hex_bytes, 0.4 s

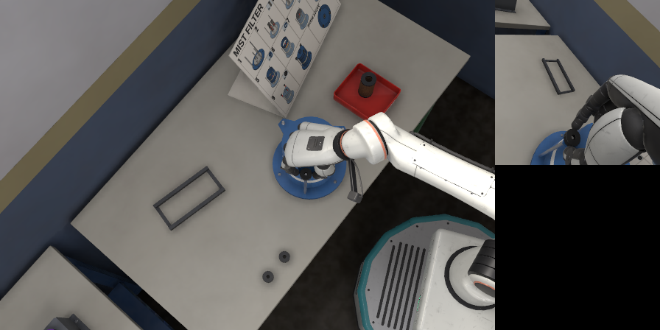R 29 1254 393, 0 100 0, -96 0 26, 16, tips 19 40 176, 24 93 178, 9 63 99, -14 59 87, -30 57 79. Camera 2308, -9 95 31, 100 9 0

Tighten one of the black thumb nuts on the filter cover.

7FE800800800800801FFF77E89E7FC88C7667F5800800800800800800800800800
